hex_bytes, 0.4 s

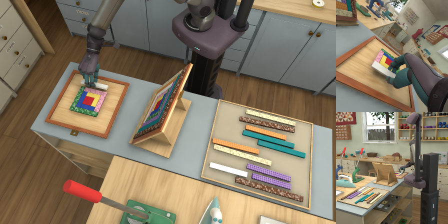R -338 965 646, -9 96 -28, -25 -29 -92, 17, tips 15 31 124, 24 63 125, 6 63 125, -10 43 56, -22 42 51. Base. Camera 1894, 1 89 45, 100 -1 0

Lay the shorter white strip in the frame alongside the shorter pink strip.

8037CF88D800800800FA5800800800800800800800800800800800800800800800800800800
